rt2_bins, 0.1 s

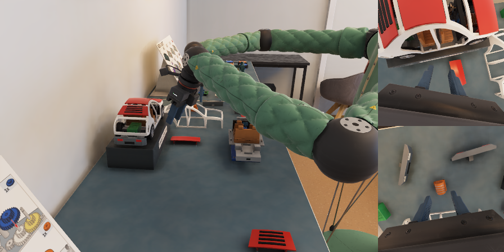R 827 1 908, -1 0 -100, -95 -33 1, 48. L 772 401 968, 39 -7 -92, -21 -98 -1, 37. Camera 419 1312 1336, 29 -88 -38, -95 -32 1

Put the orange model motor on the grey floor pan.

0 128 128 127 128 128 128 152 131 128 128 128 126 132 168
